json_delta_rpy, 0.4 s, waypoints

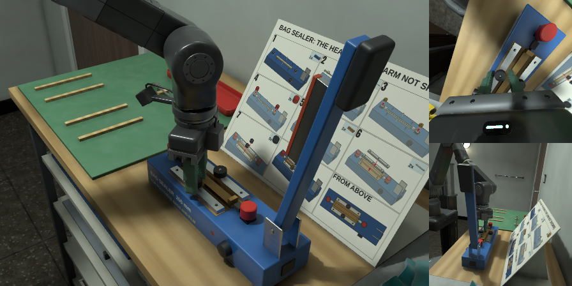R 273 506 81, 0 0 -100, -63 78 0, 34. Base. Camera 816 198 571, -70 45 -55, 53 85 1

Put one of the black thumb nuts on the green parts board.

{"arm": {"position": {"x": -0.2, "y": -0.9, "z": -0.3}, "rotation": {"roll": -0.4, "pitch": -0.1, "yaw": -48.1}}, "base": {"forward": 0.7, "left": 0.9, "turn_left": 0.0}}
